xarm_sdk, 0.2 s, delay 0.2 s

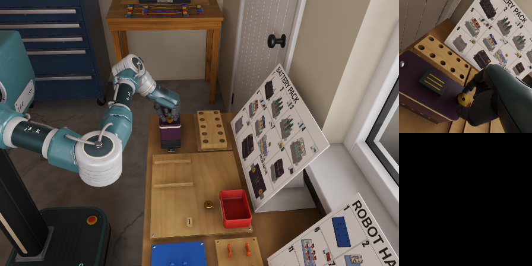R 523 67 122, 3 -1 -100, 100 4 3, 11, tips 15 30 124, 15 66 125, 7 45 69, -10 41 62, -21 41 56. Camera 563 -749 758, 6 75 -65, 100 -6 2
arm.set_servo_cartesian([522.9, 66.8, 121.6, 178.5, 0.5, 92.1])
arm.set_gripper_position(96)
arm.move_thumb(14.5, 29.7, 124.0)
arm.move_index(15.0, 66.0, 125.3)
arm.move_middle(6.9, 45.1, 69.2)
arm.move_ring(-10.2, 41.4, 62.2)
arm.move_little(-21.1, 40.7, 56.1)

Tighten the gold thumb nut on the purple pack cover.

arm.set_servo_cartesian([522.5, 67.4, 121.8, 178.5, 0.5, 92.1])
arm.set_gripper_position(131)
arm.move_thumb(3.7, 28.0, 124.0)
arm.move_index(26.0, 66.8, 125.4)
arm.move_middle(6.9, 45.1, 68.3)
arm.move_ring(-10.2, 41.4, 62.4)
arm.move_little(-21.6, 40.7, 55.2)
